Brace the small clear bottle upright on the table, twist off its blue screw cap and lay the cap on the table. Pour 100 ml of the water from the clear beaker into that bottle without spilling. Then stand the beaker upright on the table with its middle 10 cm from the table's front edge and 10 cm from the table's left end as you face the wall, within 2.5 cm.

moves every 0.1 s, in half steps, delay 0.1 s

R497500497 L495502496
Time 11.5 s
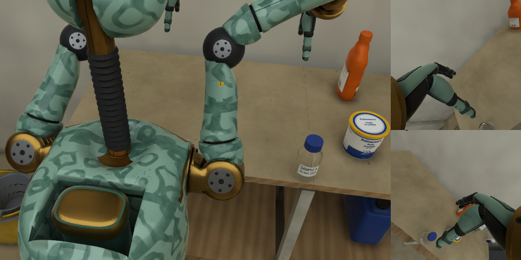C545 R561609426500600500514500599080t513490603i518589604m503589605e516592392 L490614461500600500486500401081t513510603i518411604m503411605e448601409

hold
Li501500500
Lm501500500
Li502500500m502500500
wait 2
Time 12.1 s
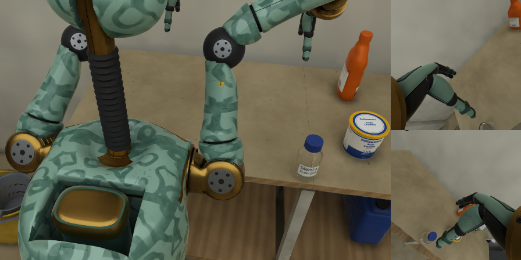C545 R561609426500600500514500599080t513490603i518589604m503589605e516592392 L490614461500600500486500401081t513510603i520411604m505411605e449601409

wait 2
R499502497
R506518496504504506500
R515540493509508512500
R527562490514512520500
R534578489517516525500
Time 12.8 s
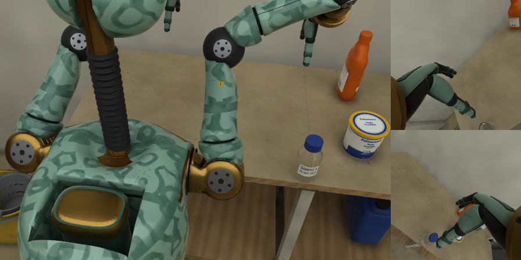C545 R563613426496600503517498599080t513490603i518589604m503589605e516593393 L490614461500600500486500401081t513510603i520411604m505411605e449601409

R538586488519516526500
R538586488519516526500 L495504496
R536582487517516525500 L487518493504496499500
R534578487517516525500 L477534492506490500500
